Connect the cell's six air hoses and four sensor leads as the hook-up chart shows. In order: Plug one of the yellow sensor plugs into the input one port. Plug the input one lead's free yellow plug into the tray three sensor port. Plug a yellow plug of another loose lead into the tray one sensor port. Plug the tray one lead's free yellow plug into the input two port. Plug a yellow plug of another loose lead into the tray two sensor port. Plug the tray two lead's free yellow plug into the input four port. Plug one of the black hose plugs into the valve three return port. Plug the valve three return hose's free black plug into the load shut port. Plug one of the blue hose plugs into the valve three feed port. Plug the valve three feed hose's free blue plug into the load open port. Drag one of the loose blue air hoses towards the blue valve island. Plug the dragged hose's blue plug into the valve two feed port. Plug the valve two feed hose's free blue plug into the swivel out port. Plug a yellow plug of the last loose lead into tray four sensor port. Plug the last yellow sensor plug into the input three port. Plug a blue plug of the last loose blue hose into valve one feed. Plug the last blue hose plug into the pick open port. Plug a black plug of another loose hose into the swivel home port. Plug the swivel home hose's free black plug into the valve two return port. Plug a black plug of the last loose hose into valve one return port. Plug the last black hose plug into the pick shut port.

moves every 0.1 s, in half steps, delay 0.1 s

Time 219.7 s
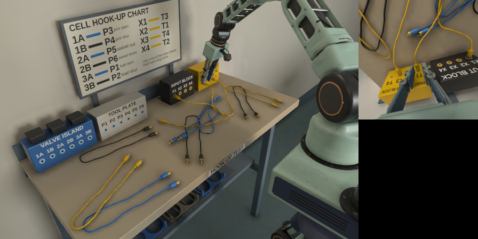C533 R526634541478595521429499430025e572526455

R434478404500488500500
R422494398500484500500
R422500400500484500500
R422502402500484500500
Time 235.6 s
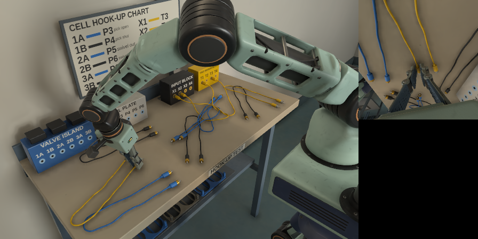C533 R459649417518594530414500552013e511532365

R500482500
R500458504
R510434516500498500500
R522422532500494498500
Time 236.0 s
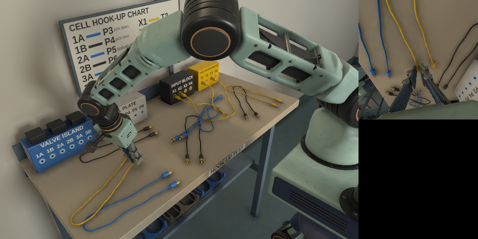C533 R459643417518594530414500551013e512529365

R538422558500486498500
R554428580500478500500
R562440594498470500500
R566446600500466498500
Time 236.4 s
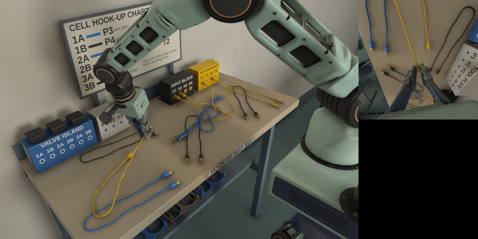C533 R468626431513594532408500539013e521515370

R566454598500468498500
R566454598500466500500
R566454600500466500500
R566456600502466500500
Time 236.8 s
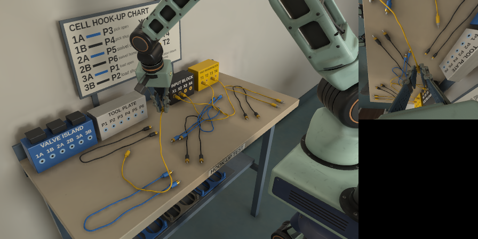C533 R483616453505594533401500514013e534502381

R566464598502466500500
R568470600500466500500
R568484604500466500500
R570498606500466500500
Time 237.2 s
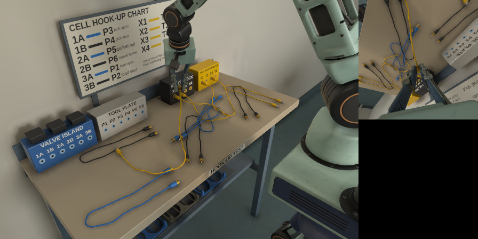C533 R498608476496594534401500488013e547495394

R570514604502466500500
R570526604502464500500
R568536602500464500500
R568538600500466500500
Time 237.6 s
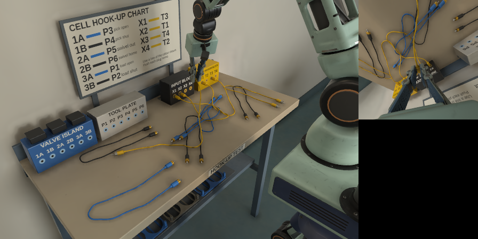C533 R514612498488594531407501463013e555495410

R570542600502466502500
R568542598502466502500
R568542600500468502500
R564544600500472500500
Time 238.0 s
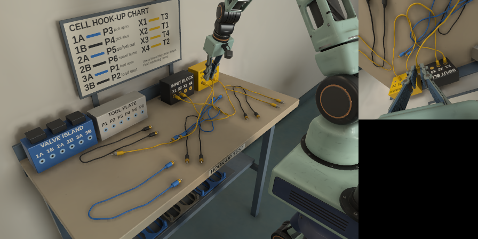C533 R529622520480594527420500440013e565503432

R552548592502480500500
R536552580502490502500
R516552564
R502550548
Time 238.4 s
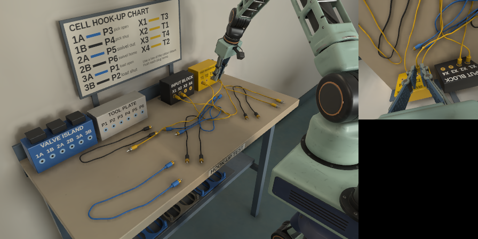C533 R539633539476594523428499431013e574518450

R490538528
R488526516502500498500
R492514508
hold
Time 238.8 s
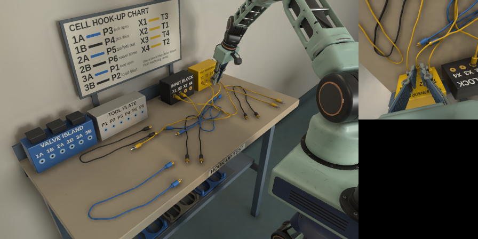C533 R538640545477594524428500431013e573527456

hold
hold
hold
hold
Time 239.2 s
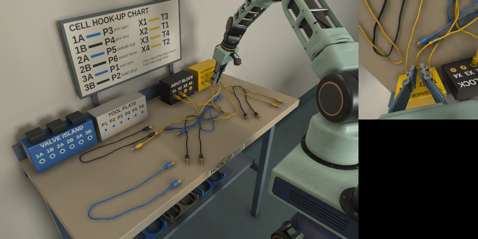C533 R537640545477594524428500431013e573528456

hold
hold
hold
hold
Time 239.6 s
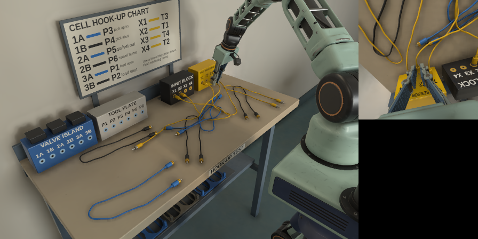C533 R537640545477594524428500431013e573528456

hold
hold
hold
R496500504
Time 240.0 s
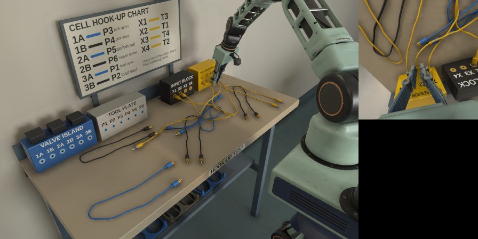C533 R537640545477594524428500431013e573528456

R492500508
R492500508
R494500508
R492500508
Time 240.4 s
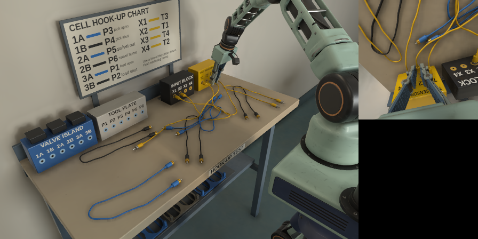C533 R536640547477594524428500431013e572530457

R492500508
R492500508
R490500510
R488500510
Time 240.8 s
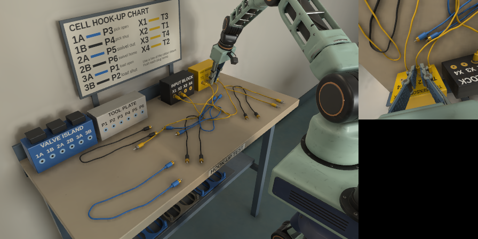C533 R535640548477595523428500431013e571531458

R488500512
R488500512
R486500514
R484500516
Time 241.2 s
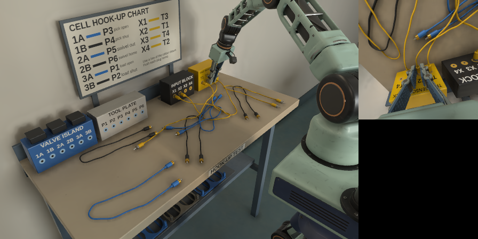C533 R534640549478595523428500431013e570533458

R482500518504500502500
R486500514
R484498516
R482498518
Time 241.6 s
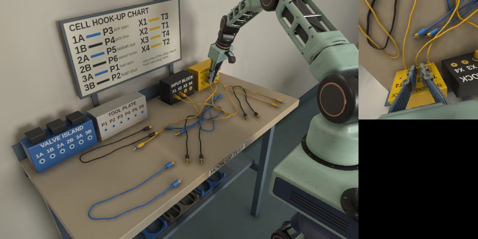C533 R533641550478595522428500430013e569535459

R480498520
hold
R478498522
R498504502500500500500
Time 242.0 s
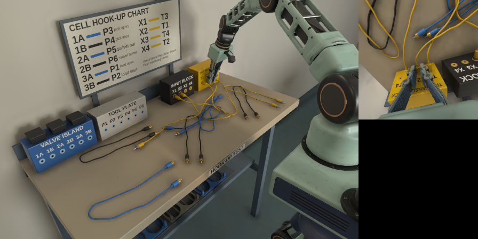C533 R533641550479595521428500430013e569536459

hold
hold
hold
hold
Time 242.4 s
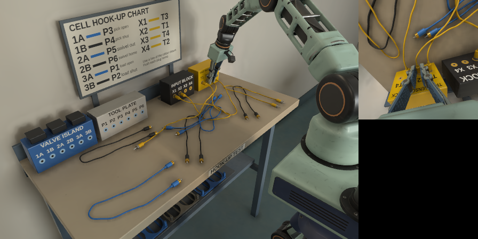C533 R533641550479595521428500431013e569535459

hold
R498504502
R500504500
hold
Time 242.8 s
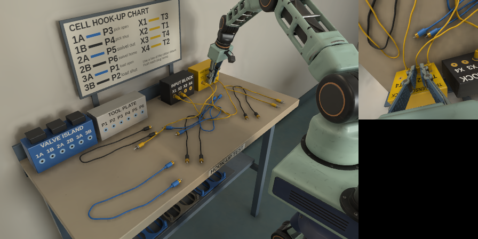C533 R533641550479595521428500430013e569535459

hold
hold
hold
hold
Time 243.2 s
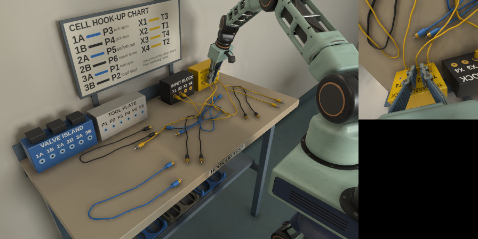C533 R533641550479595522428500430013e569535459

hold
hold
hold
hold
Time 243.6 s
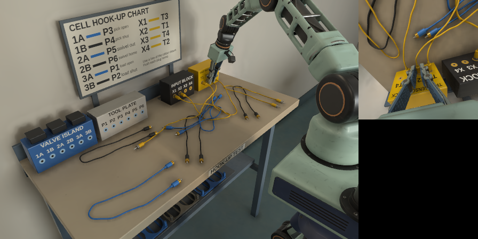C533 R533641550479595522428500430013e569535459

hold
hold
hold
hold
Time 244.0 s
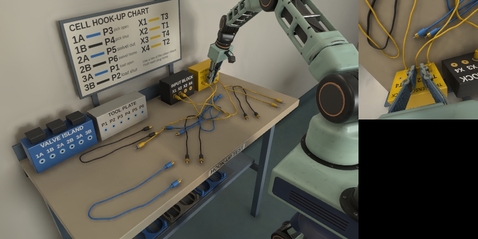C533 R533641550479595522428500430013e569535459

hold
hold
hold
hold
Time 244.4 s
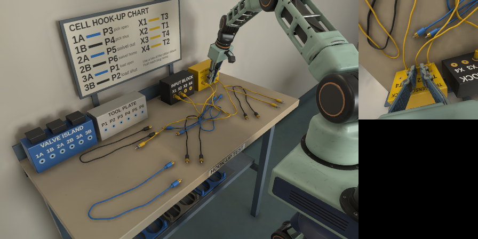C533 R533641550479595522428500430013e569535459

hold
hold
hold
hold
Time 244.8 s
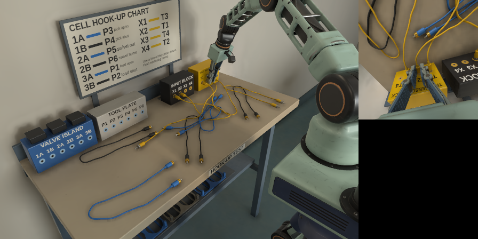C533 R533641550479595522428500430013e569535459

hold
hold
hold
hold
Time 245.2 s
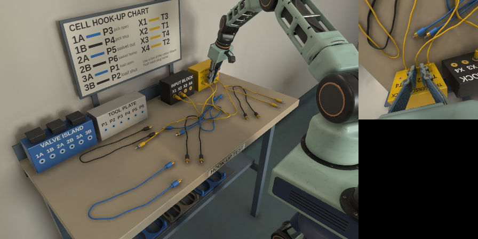C533 R533641550479595522428500430013e569535459

hold
hold
hold
hold
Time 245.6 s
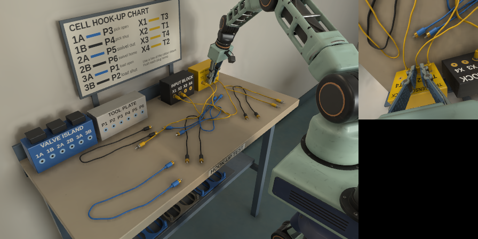C533 R533641550479595522428500430013e569535459

hold
hold
hold
R500504500500500500512
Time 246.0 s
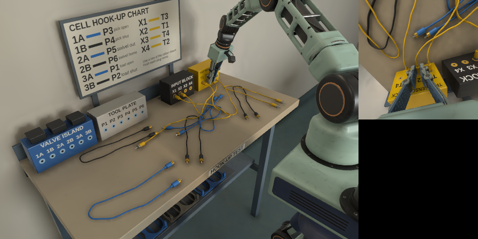C533 R533641550479595522428500430013e569535459

hold
hold
hold
hold
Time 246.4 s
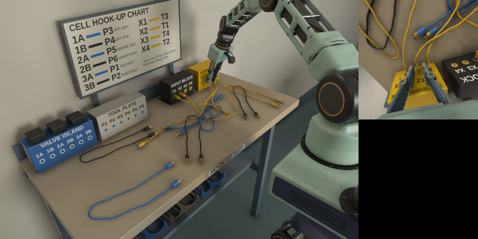C533 R533641550479595522428500430025e569535459

R504486496
R506468490
R500450472500498500500
R486442448498494500503
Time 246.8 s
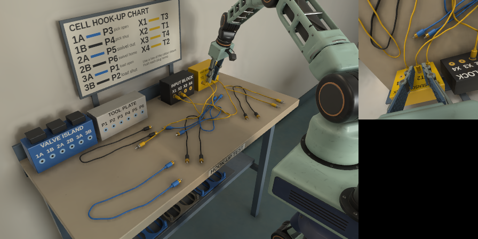C533 R534636548479595522428500430025e569532458

R462452422500482500500
R440474404500466500500
R424490394500452500500
R424498396500446500500
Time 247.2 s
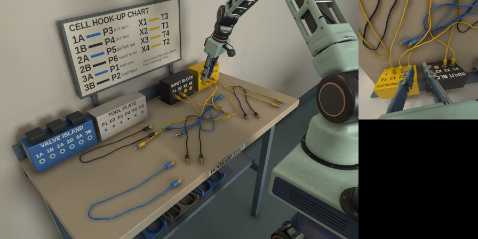C533 R524628530475595518442500418028e570518448

R422502394498442500500
R422502394498440500500
R422502394498440502500
R424502396498440502500
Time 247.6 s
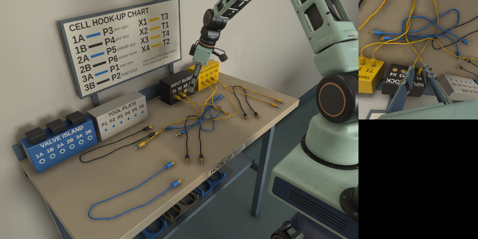C533 R507628507469595506483500401028e569512443

R424502396498440502500
R424502394498440502500
R424502396498440502500
R424502394498440502500
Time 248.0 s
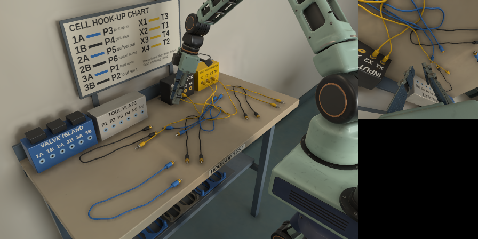C533 R490628484469595491529500404028e566512442

R424502394498442502500
R424502394498442502500
R428506400498446502500
R434510410498454502500
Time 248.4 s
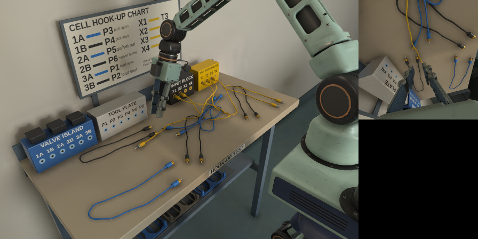C533 R473629461476594477568500426028e557516442

R446516426500468502500
R458522442500480500500
R474528464500490500500
R488530484
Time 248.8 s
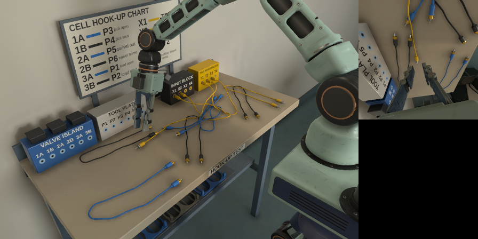C533 R462633446482594472582499443028e546521440

R498520498
hold
hold
R500500500
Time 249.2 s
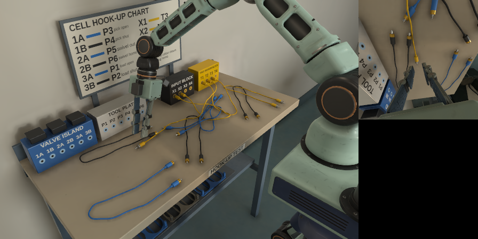C533 R461637445481594472582499443028e544524440

R500502500500500500497
R502512502500504500497
R504524506500510500500
R506536508500514500500
R506546510500516502500
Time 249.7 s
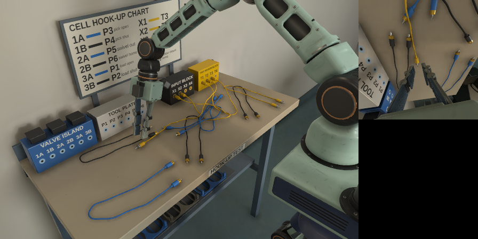C533 R462639446480594473580499440025e544524441

R504544506500512502500
R502534502
R500520500500502500500
hold
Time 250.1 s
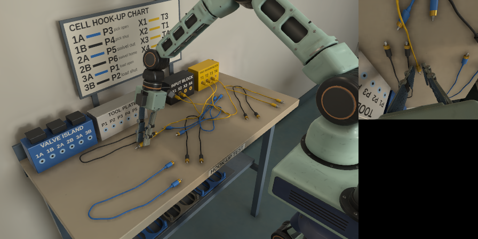C533 R462648447477594474575500434025e543528443

R500504500
R500504500500500500490
R500504500500500500490
R500504500500500500476
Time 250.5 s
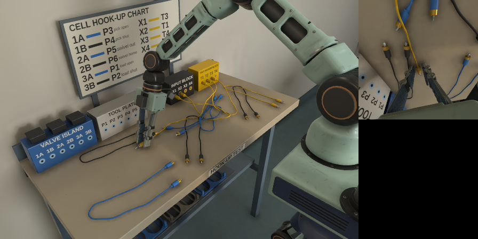C533 R462649447477594474575500434024e543528443

hold
hold
hold
hold
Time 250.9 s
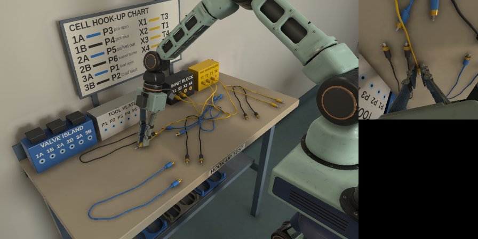C533 R463649447477594474575500434013e543528443

hold
R500482502
R502460506
R512432516500508498500
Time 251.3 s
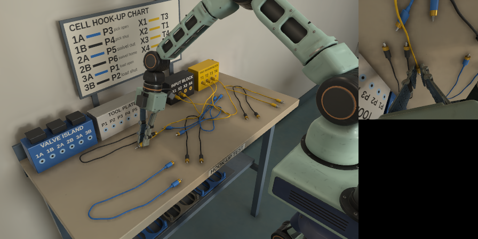C533 R463648447477594474575500434013e544527443

R526416530498518498500
R546412550498536500500
R562414566500554500500
R570422576500562500500
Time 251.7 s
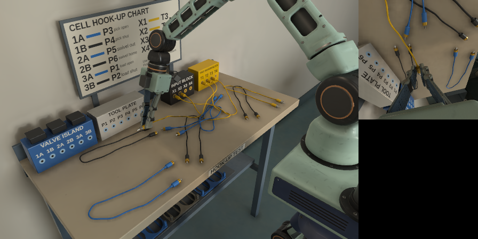C533 R468631454474594478564500423013e553516439

R572434580498562498500
R578444590498564498500
R580458592498564498500
R580478598500566498500
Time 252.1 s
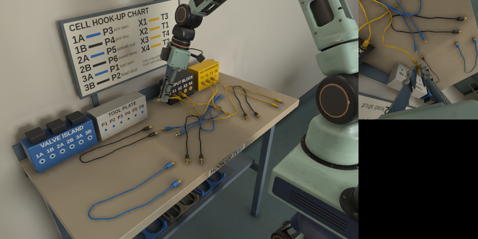C533 R485616471466594492520499402013e566502431

R580500602500566498500
R576522600500564498500
R574540602502566500500
R568554598502566498500
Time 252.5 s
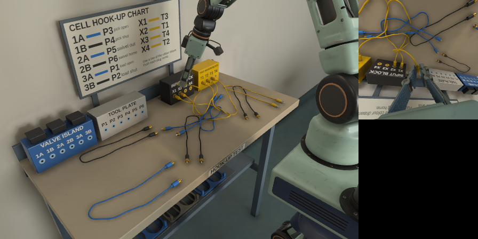C533 R502615493467594508471498404012e570500430

R564562596502562498500
R552564590502546498500
R538566582502530498500
R518562564502514500500
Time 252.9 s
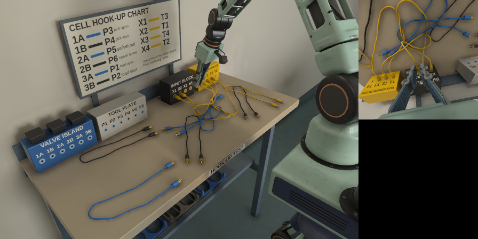C533 R516627514475594521433499426012e567507437

R500556546502504500500
R490542528
R486530516
R490516506
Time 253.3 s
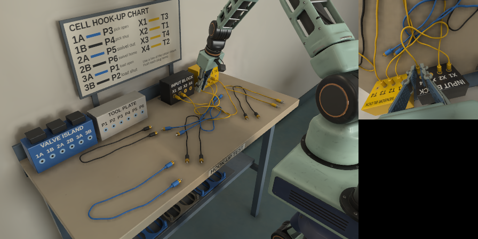C533 R518639525476594523428499431012e564518447

hold
hold
hold
hold
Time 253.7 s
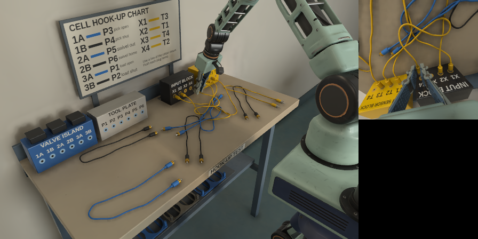C533 R517641526476594524428500430012e563520448

hold
hold
hold
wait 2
R498500502
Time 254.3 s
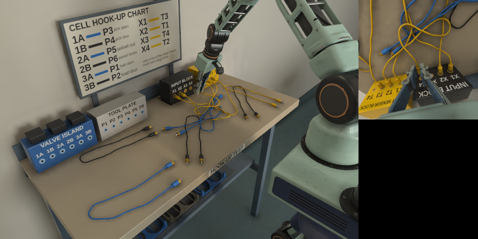C533 R517641526476594524428500430012e563520448

R496498504
R496498508
R494498510
R492500510
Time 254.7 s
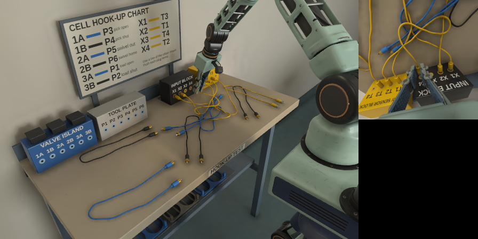C533 R516641527476594524428500430012e562520448

R492500508
R492500508
R492500508
R490500510
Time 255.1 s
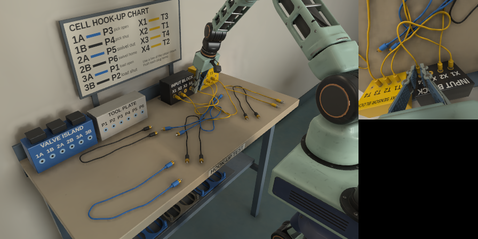C533 R515641529477594523428500430012e561522449

R488500512
R488500512
R486500514
R484500518
